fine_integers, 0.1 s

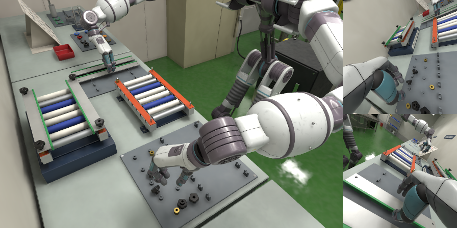R 706 -408 53, 0 2 -100, -1 100 2, 53, tips 21 22 153, 34 94 155, 9 95 155. L 819 437 127, 0 0 -100, -66 75 0, 22, tips 21 -36 153, 33 -79 154, 9 -79 155. Base. Camera 1034 774 723, -40 -64 -66, -85 53 0
70608,-40804,5338,-116,31409,354,5254,2134,2156,15345,3400,9405,15501,923,9494,15458,81909,43734,12656,10993,-29404,27,2229,2097,-3633,15310,3344,-7886,15408,935,-7918,15472,0,0,0

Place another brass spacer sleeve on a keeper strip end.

70643,-40823,5291,-137,31416,355,5306,2152,2148,15338,3398,9412,15499,900,9452,15454,82414,47201,10056,11168,-29333,-75,2177,2116,-3700,15308,3332,-7968,15411,846,-7985,15476,-16,-4,-2
